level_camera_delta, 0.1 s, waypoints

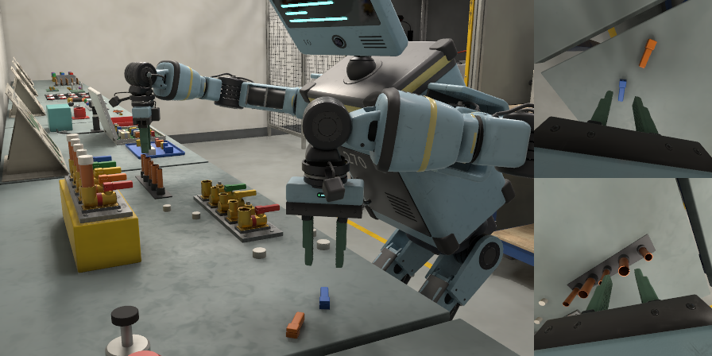R -355 302 1548, 0 100 0, -9 0 100, 40. L 84 326 776, 0 100 1, -98 0 20, 36. Base. Camera 408, 0 25 97, 100 1 0

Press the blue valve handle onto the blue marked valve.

R500500500501498500500 L501513496499493500500 B500500500
